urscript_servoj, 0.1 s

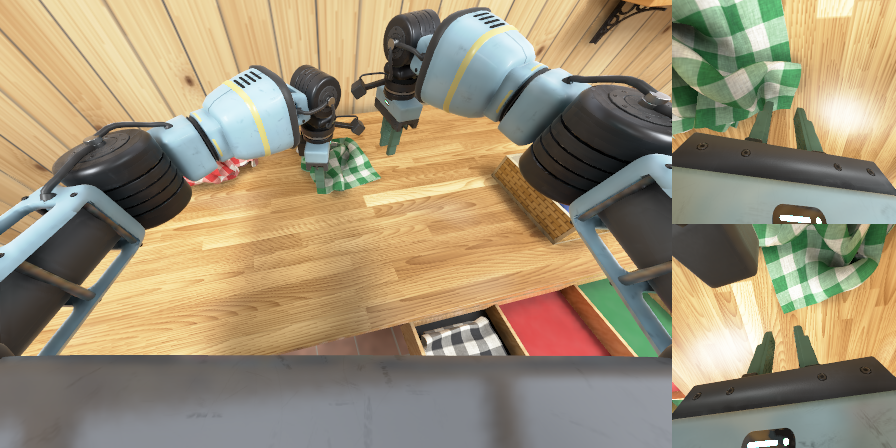R joints 122 9 -86 43 -92 94 -74, 676 -126 909, 0 0 -100, 95 32 0, 28. L joints 114 5 -83 54 -99 91 -44, 628 38 846, 0 0 -100, -100 5 0, 30. Torso joints 358. Base. Head 0 55. Camera 203 0 1248, 57 0 -82, 0 -100 0
servoj([2.1243, 0.1564, -1.4998, 0.7548, -1.6067, 1.6376, -1.2986]) # right
rq_move(191) # right
servoj([1.9826, 0.0841, -1.4486, 0.9483, -1.7330, 1.5939, -0.7699]) # left
rq_move(185) # left
set_torso([0.358])
set_base([0.000, 0.000, 0.0000])
set_head([0.0014, 0.9601])

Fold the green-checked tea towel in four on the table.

servoj([2.1255, 0.1555, -1.5010, 0.7194, -1.6076, 1.6366, -1.3681]) # right
servoj([1.9592, 0.0776, -1.4598, 0.9357, -1.7446, 1.5682, -0.7762]) # left
